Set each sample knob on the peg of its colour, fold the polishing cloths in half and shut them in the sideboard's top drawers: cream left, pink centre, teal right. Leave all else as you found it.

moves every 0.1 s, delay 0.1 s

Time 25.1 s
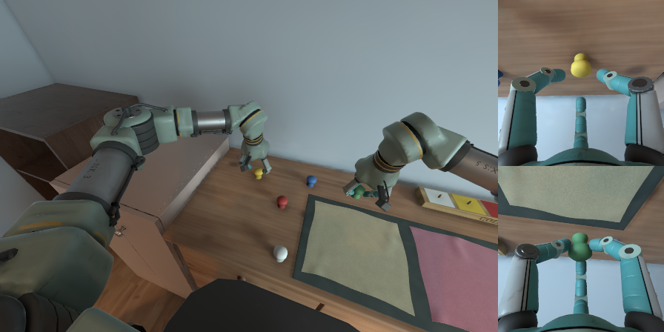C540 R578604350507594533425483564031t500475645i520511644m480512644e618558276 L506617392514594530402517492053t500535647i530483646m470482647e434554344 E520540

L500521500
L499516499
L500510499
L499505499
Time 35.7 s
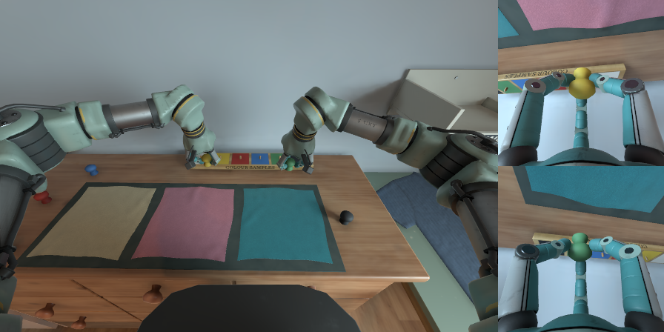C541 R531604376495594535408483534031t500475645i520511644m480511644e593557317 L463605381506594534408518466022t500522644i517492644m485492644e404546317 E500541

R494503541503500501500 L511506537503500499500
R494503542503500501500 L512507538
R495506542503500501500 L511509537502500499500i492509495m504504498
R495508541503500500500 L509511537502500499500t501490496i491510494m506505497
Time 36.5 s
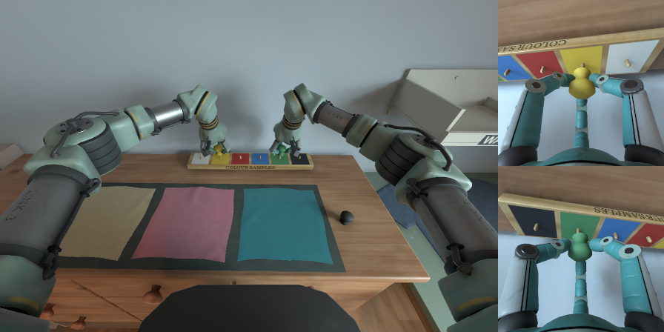C541 R528609402495592539408481534031t500475645i520511644m480511644e576561323 L469612404508593536408521467021t500522645i516492644m485493644e423553324 E500541

R501504507 L500503506t501492497i493508496m502503499
R501501502 Lt501492497
R500499499501500500500 Lt501492496i493509495
L500499499t501492496
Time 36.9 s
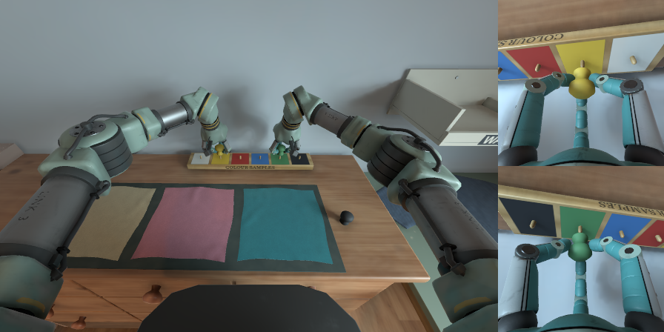C541 R529611405495592539408481533031t500475645i520511644m480511644e573562324 L469614407508593537408521467022t500522645i517491644m484493645e427555325 E500541

hold
hold
hold
R500500498 L500500498
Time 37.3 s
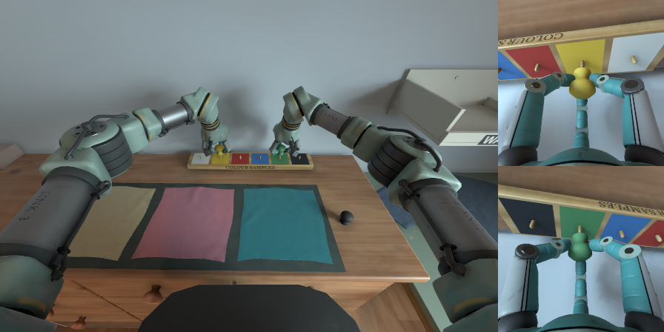C541 R529611405495592539408480533031t500475645i520511644m480511644e573562323 L469614407508593537408521467022t500522645i516492644m484493645e427555325 E500541

R500501499 L500501498
R500503499 L500503499t501491497m504503498
R500504499 L501504499
R500504498 L501505499t501490496i492510494m505503497
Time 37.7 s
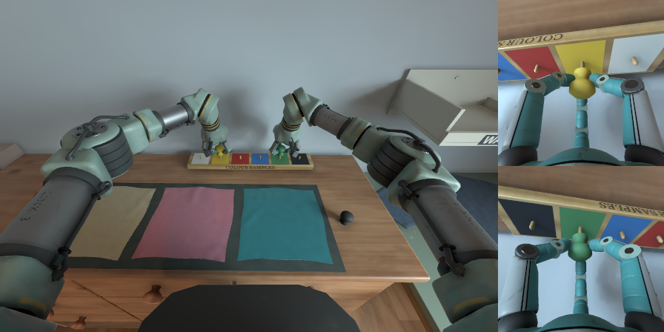C541 R529612405495592539408480533031t500475645i520511644m480511644e573563323 L469615408508593537408521467022t500522645i516492644m484493645e427556325 E500541

R500504498 L501505498t501490496
R500504498 L500504498t501490496i491510494m505504497
R500504498 L500504498t501489496m505504497
R500504498 L500504498m506504497
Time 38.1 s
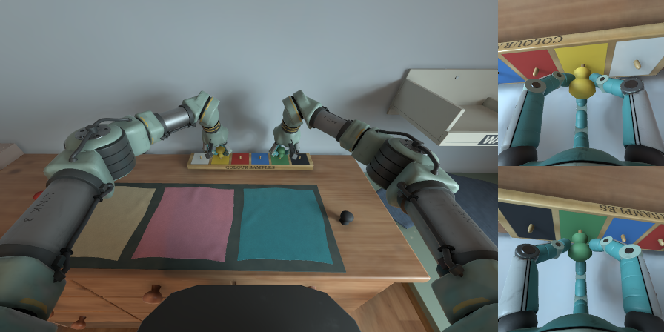C541 R529614405495592540408480533031t500475645i520511644m480511644e573564323 L470617408508593537408521467022t500522645i517492644m485493644e428557325 E500541

R500505498 L500505498t501489495
R500505498 L500505498t501488495i489511493m507505496
R500506499 L500506499t501487494i488512492m508507495
R500505499 L500505499t501487494
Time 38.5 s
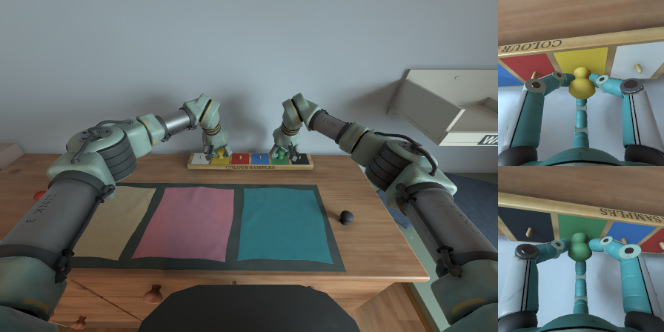C541 R529616405495592539408480533030t500475645i520511644m480511644e573565323 L470619408508593537408521467021t500522645i517492644m485493644e428558325 E500541

R500505499t501511496i487492494m512491494 L500504498t501487494m508506495
L500504498t501488495
R500502498 Lt501490496i490510494m504504497
Lt501492497i493508495m501502499
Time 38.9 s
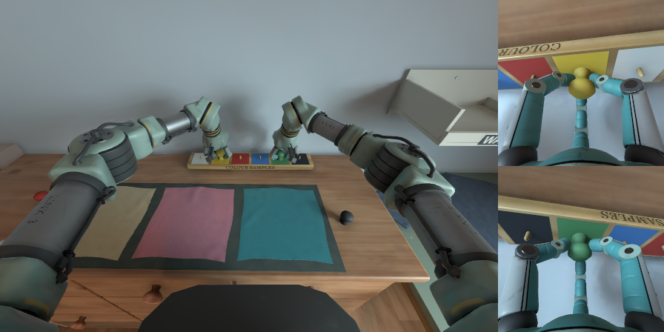C541 R529618405495592540408480533031t500475645i519510644m480511644e573566323 L470621408508593537408521467021t500522645i517492644m486493644e428559325 E500541

Lt501491497i492509495m502503499
R500500499 Lt501489495i490510493m505505497
Lt501488495i488511493m508506496
Lt501487494i488512492m509506495
Rt501509497i491494496m510494496 Lt501490496i491509494m506505496
Rt500503499i497498499m503498499 Lt500497499i497503498m502501499
Rt500499500i501500500m499500500 Lt500501500i501500500m499500500
Rt500499500i501501500m499501500 Lt500502500i502499500m498499500
Lt500503500i503499500m497498500
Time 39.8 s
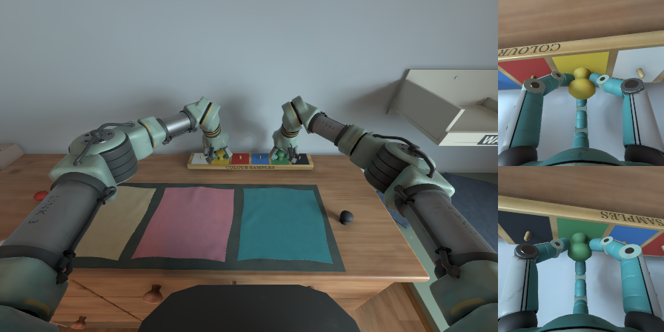C541 R529618405495592540408480533033t500474645i520511645m478511644e573566324 L470621408508593537408521467024t500523645i518491644m484492644e428560326 E500541

L500499499t500504500i503498500m496498500
hold
hold
Rt500496500i503501500m497501500 Lt500506501i504498501m494497501
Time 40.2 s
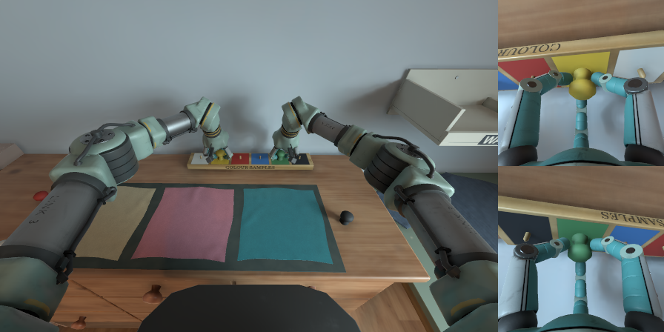C541 R529618405495592540408480533035t500473645i521512645m478512644e573566323 L470621408508593537408521467031t500526645i520489644m481490644e428560325 E500541

Rt500495500i503502500 L500497497t500509502i507496502m492495502
Rt500497500i503501500m497501500 L499496496t500510502i507495502m492495502
Rt500497501i505503501m496503501 Lt500511501i506496501m494495501
Ri505503502 L498497496t500509501i504497501
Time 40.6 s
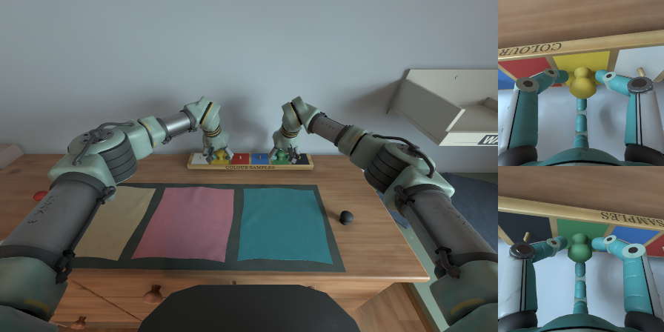C541 R529618405495592539408480533042t500469645i524513645m475513644e573566323 L470620408508593537408521467047t500534646i527485646m473486646e428559325 E500541

R500496497t500497501i505503502m497503502 L499494495t500507501
R500492496i503502501m498502501 L499488494t500504501
R500486494m498502501 L499476490
R500480492i501501500 L496465486t500499500i499500500m501500500
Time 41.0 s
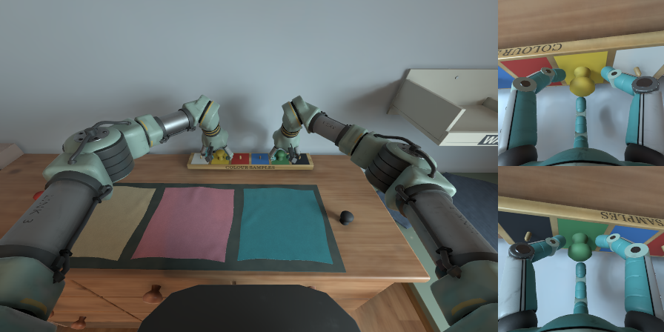C541 R529617405495592539408480534051t500466646i529516646m471516646e573566323 L469618406508593537408521467057t500542647i530483646m471483646e427558325 E500541

R501473489 L488459478500498500500t500492498i492504498m508504498
R501470487t500499500i501501500 L477459472500496500500t500494499i501499500m499499500
R503470484 L464470467500494500500t500498500i500500499m499500500
R505472481m499500500 L455482464499492500500t500499501i504498501m495498501
